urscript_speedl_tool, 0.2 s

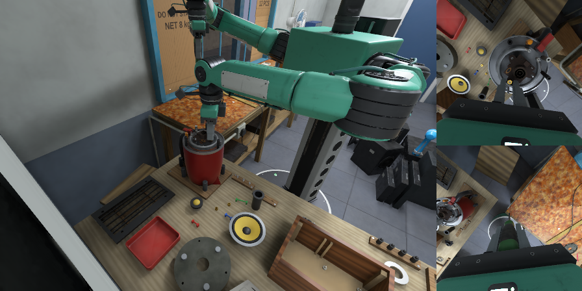R -77 200 876, 0 100 0, -22 0 97, 29. L -12 376 550, 1 100 0, 11 0 99, 15. Base. Camera 602, 2 61 79, 100 -4 0

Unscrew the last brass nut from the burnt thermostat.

speedl(in_tool([0.000, 0.000, 0.000, 0.00, 0.00, 0.00]), a=5) # right
rq_move(255) # right
speedl(in_tool([-0.001, 0.000, 0.044, 0.00, 0.00, 0.00]), a=5) # left
rq_move(219) # left
set_base([0.000, 0.000, 0.00])
